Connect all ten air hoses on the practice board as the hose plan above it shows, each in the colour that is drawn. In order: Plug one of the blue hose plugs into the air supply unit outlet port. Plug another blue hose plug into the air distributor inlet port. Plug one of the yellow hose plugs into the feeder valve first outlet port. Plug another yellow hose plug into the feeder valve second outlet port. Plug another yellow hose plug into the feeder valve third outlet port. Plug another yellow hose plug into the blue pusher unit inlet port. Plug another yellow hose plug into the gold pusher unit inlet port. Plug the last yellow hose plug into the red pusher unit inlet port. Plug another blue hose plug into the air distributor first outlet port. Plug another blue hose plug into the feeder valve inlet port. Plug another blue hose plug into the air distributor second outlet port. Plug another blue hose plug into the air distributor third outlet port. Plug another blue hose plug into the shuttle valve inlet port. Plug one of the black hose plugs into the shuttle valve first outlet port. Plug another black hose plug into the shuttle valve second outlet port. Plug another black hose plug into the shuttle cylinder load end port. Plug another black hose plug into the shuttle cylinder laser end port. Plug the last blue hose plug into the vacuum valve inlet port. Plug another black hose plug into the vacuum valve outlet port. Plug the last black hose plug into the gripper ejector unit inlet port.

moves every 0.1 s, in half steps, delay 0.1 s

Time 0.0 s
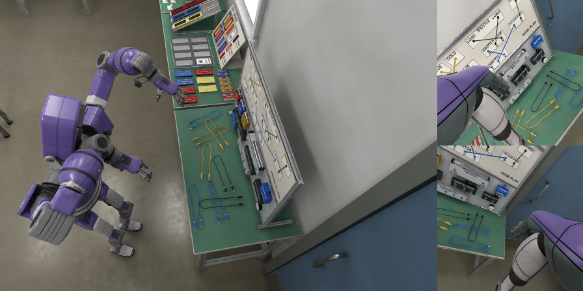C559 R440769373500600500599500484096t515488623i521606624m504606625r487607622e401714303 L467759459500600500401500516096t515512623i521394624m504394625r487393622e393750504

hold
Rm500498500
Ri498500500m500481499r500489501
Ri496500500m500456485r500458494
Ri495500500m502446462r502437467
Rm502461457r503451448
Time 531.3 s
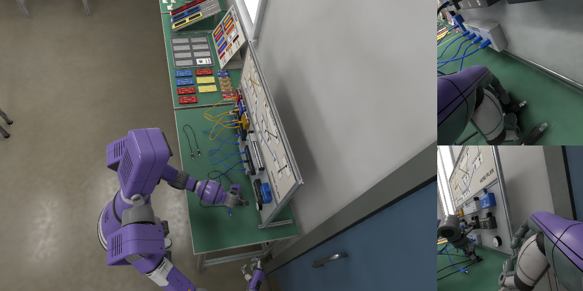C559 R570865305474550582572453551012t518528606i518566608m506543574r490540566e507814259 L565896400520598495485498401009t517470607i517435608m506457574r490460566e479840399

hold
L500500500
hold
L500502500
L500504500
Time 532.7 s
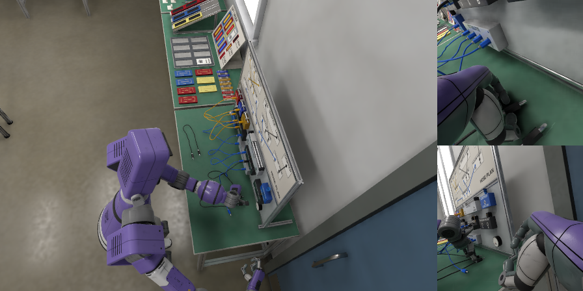C559 R570865305474550582572453551012t518528606i518566608m506543574r490540566e508814259 L565896400520598495486498401009t517470607i518436608m506457574r490460566e480840399

hold
hold
Lt500496500i500505500
hold
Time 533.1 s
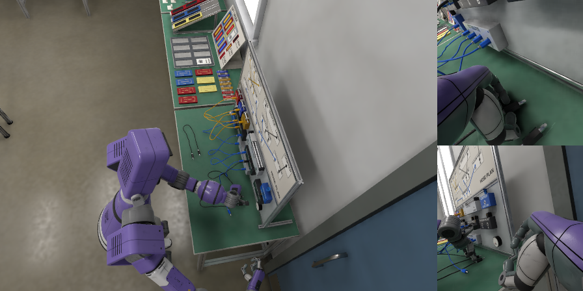C559 R570865305474550582572453551012t518528606i518566608m506543574r490540566e507814259 L565896400520598495486498401007t517469606i518437608m506457574r490460566e480840399

hold
Lt500498500i500505500
Lt500499500i501505500
Lt500502499i500501499
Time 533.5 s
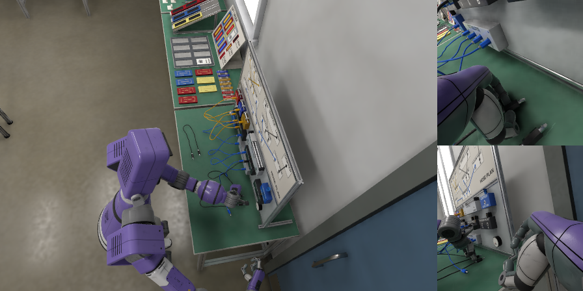C559 R570865305474550582572453551012t518528606i518566608m506543574r490540566e507814259 L565896400520598495486498401002t517466606i518441608m506457574r490460566e480840399

Lt501499498i501502498m500500498r500500498
Lm500500497r500500497
Lt500497499i500503499m500500497r500500497
Lm500500497r500500497
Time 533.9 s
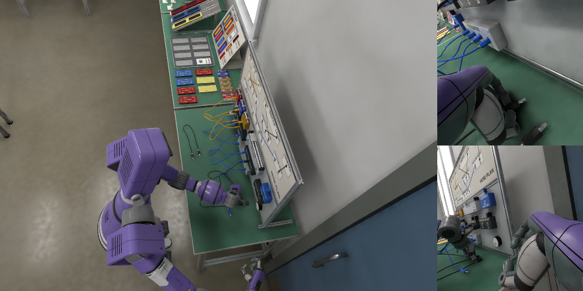C559 R570865305474550582572453551012t518528606i518566608m506543574r490540566e507814259 L565896400520598495486498401002t518466605i519441607m506457571r490460563e480840399

L500502500t500498500m500500497r500500497
Li500503499m500500497r500500497
Lt500497499m500500497r500500497
Lm500500497r500499498
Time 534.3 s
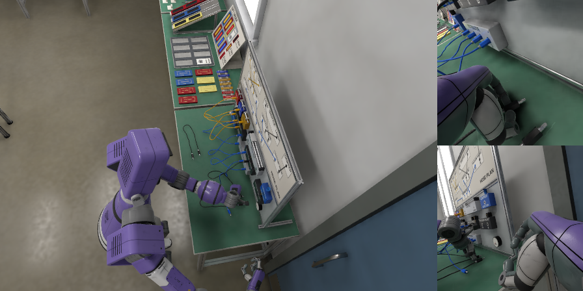C559 R570865305474550582572453551012t518528606i518566608m506543574r490540566e507814259 L565896400520598495486498401002t518466606i518441607m506457567r490460560e480840399

hold
L500498500t501493497i501507497m500499500r500499500
L500492500t502486493i503514493
L501484501t503480489i504519489m500499499r500499499
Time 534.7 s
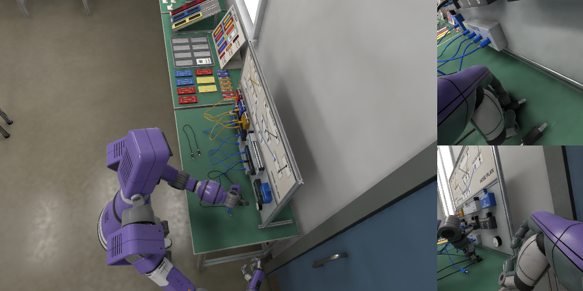C559 R570865305474550582572453551012t518528606i518566608m506543574r490540566e507814259 L565896400520598495486498401000t518464605i519443607m506456566r490458559e479840399

L501482501t502483491i503516490m500499498r500499498
L501482501t502487493i503513492m500499497r500499498
L500482500t501491496i502509495r500499498
L500484500t501493497i501509496
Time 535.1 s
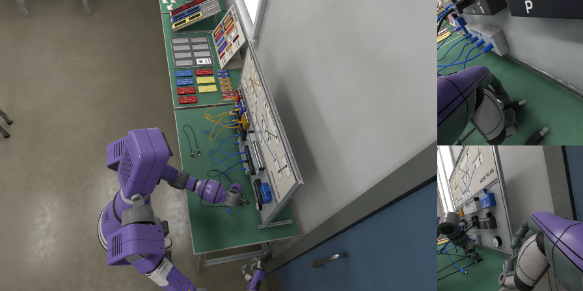C559 R570865305474550582572453551012t518528606i518566608m506543574r490540566e507814259 L565892400520598495486498401000t518464605i519443607m506455563r490457556e479840399

hold
Li501509495
hold
L500500500
L497494500
